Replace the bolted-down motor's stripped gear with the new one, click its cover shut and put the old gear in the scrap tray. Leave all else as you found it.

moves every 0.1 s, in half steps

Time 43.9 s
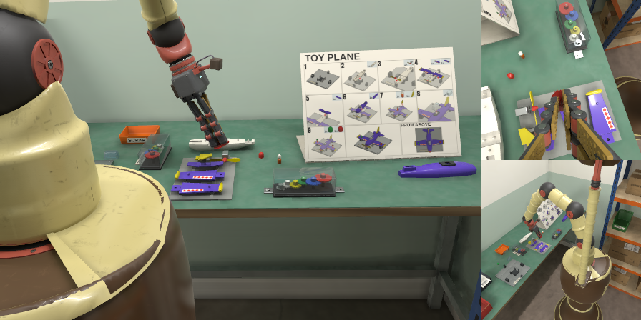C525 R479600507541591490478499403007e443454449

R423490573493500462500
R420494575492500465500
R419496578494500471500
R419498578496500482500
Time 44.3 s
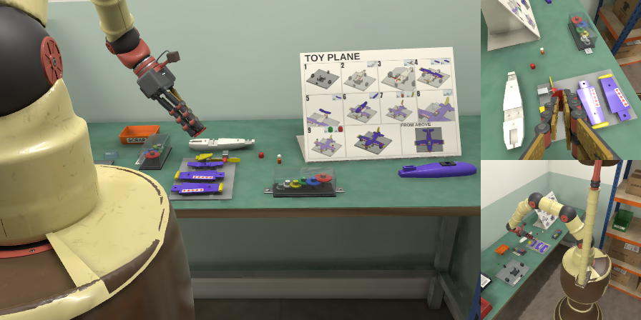C525 R463598523562577485477499403007e426468461

R419498578500500496500
R418498576504500510500
R421500577506498522500
R421502577508498532500
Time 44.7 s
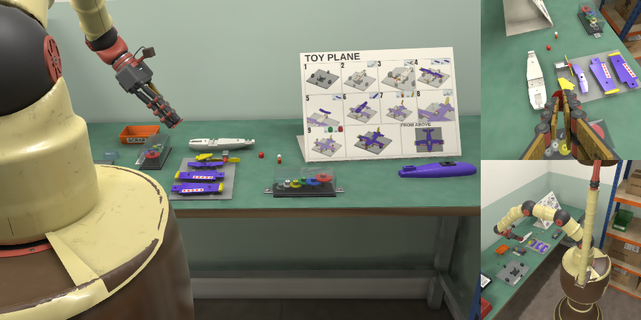C525 R446598540560579486477500403007e417478467

R422506576510500539500
R423508573509500541500
R428512570510498543500
R432514565512498542500
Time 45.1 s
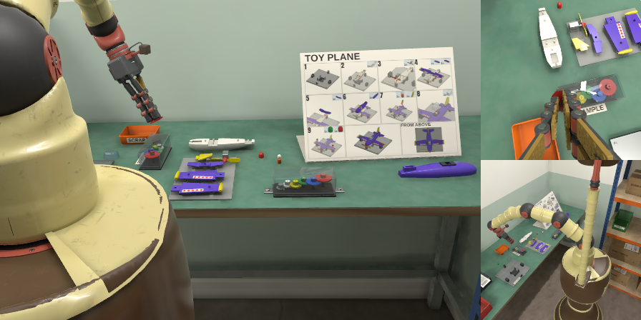C525 R430600555538592490477499403007e417483471

R437518562512500542500
R441520557511500540500
R447518551510500539500
R455516542508500532500
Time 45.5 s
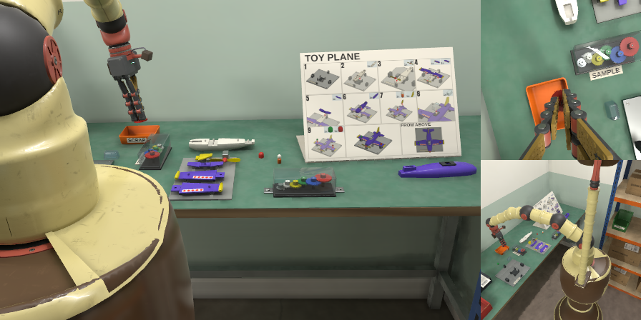C525 R417605567513599496477499403007e420490475

R469508531507500524500
R484504519505500516500
R494498509504500510500
hold
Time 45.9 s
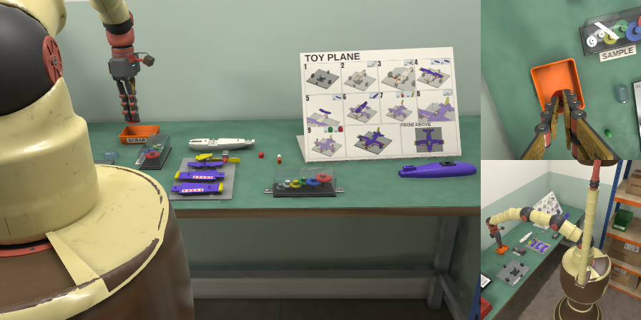C525 R412607572501600499477500403007e421494476

hold
hold
hold
hold
R505496497
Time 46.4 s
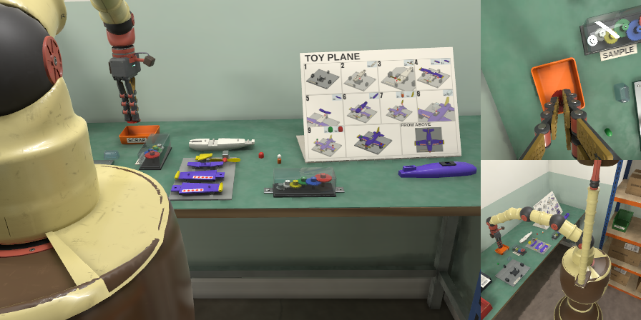C525 R412607573500600500477500403007e422494476

hold
R505496497
hold
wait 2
R506504499
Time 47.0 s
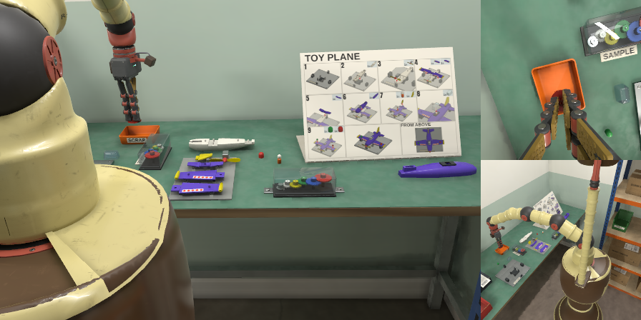C525 R412607573500600500477500403007e422494476

R512516500
R517536501
R514550501
R511548498
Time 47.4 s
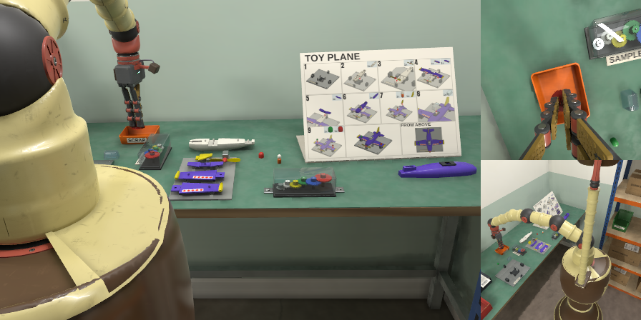C525 R415614573500600499477499403007e423500478

R505536497
R503522498
R502516496
R501506497
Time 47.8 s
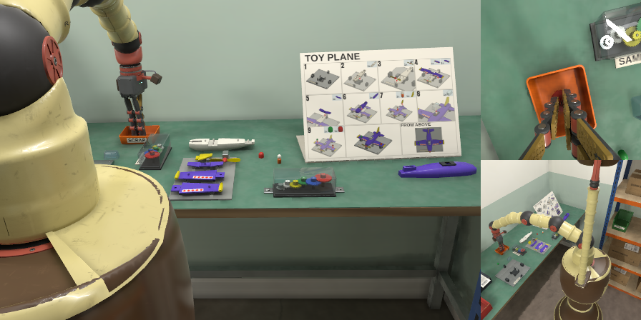C525 R415620573500600500477500403007e423504478

R501500497
hold
hold
R502496496501500502515
R502496496501500502513
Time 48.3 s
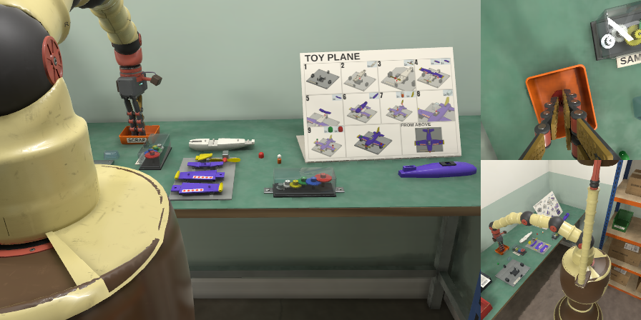C525 R415621573500600500477500403007e423504478

hold
hold
hold
hold
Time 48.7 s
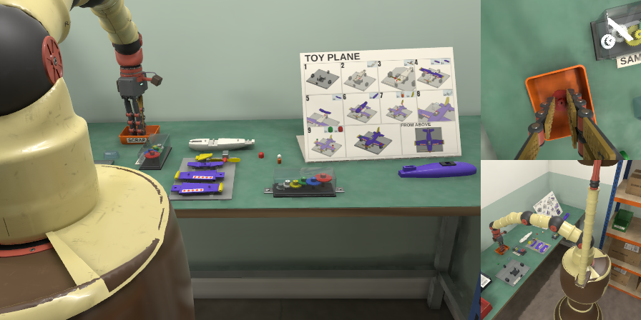C525 R415621573500600500477500403020e423504478

R503490498
R503480498
R502462496
R501442494
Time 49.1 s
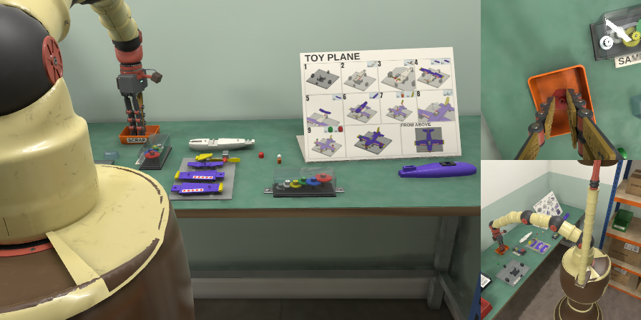C525 R415618573500600500477500403020e424501478

R503432489498500492509
R505432481496500482500
R506448471492500472519
R505462466491500466500
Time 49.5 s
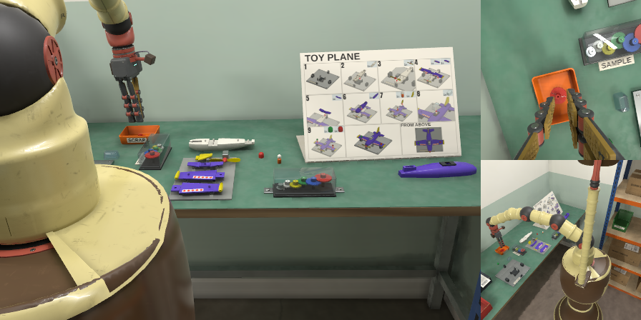C525 R416605570510599498477500403024e420493476

R507474465490500464526
R506476464491500463500
R509476461491500463521
R507474463491500463500
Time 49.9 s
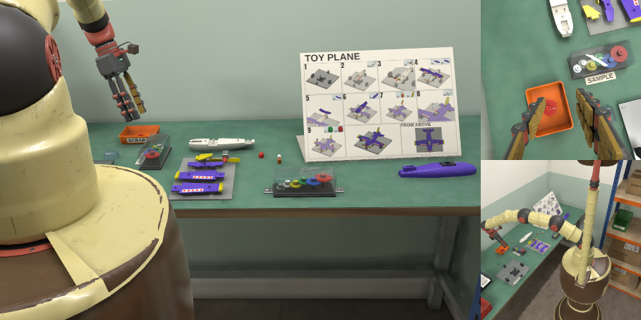C525 R417600564534594492477500403057e412492474

R509474461491500463513
R507476463490500461500
R507476463490500461517
R509476464491500463500
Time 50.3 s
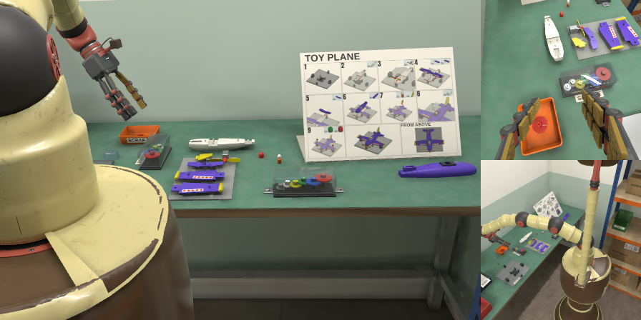C525 R418596557557581487477500403075e404494473

R507476465493500466516
R506478468493500469500
R504482476494500475500
R504488483495502484500
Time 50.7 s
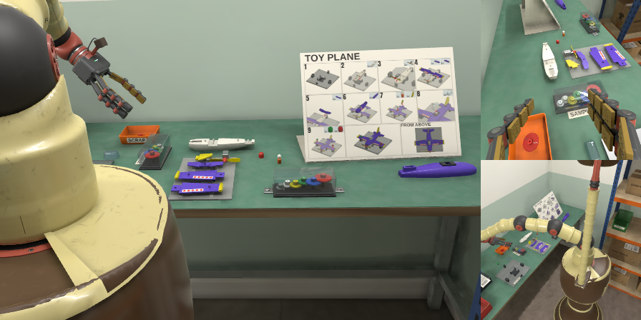C525 R419592552572567484478500402090e399498472

R504492491498502492500
hold
hold
hold
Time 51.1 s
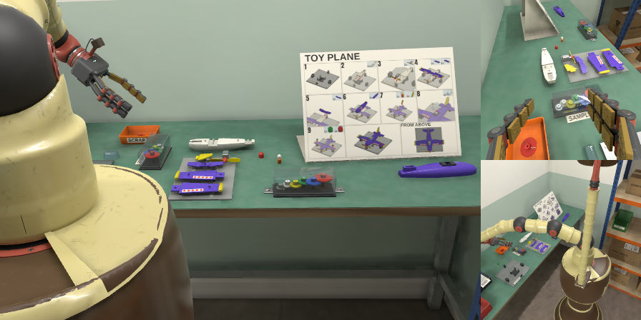C525 R419591551574565482477500403090e398499472

R502496496
hold
hold
hold
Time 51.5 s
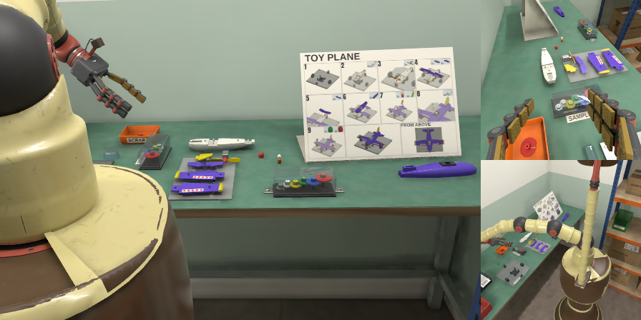C525 R419591551574565482477500403090e398499472

hold
hold
hold
hold
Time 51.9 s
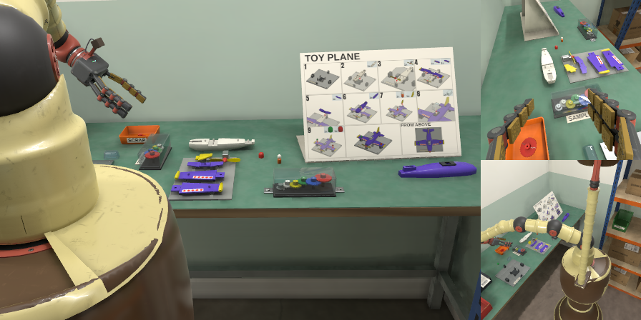C525 R419591551574565482477500403090e398499472

done
